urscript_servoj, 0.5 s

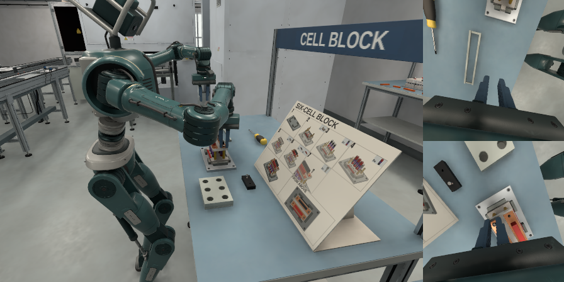R joints 75 44 -79 115 -100 94 -3, 403 -159 97, 0 0 -100, -95 30 0, 12. L joints 106 47 -96 120 -77 90 -17, 375 160 202, 0 0 -100, -100 0 0, 20. Torso joints 429. Base. Camera 208 -950 484, 16 89 -42, 98 -18 -1
servoj([1.3058, 0.7714, -1.3875, 2.0051, -1.7460, 1.6489, -0.0600]) # right
rq_move(227) # right
servoj([1.8563, 0.8155, -1.6707, 2.0997, -1.3479, 1.5664, -0.2959]) # left
rq_move(209) # left
set_torso([0.429])
set_base([0.000, 0.000, 0.0000])

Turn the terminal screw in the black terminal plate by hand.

servoj([1.3428, 0.7699, -1.4295, 1.9912, -1.7303, 1.6210, -1.2269]) # right
set_base([0.000, 0.000, -0.0004])
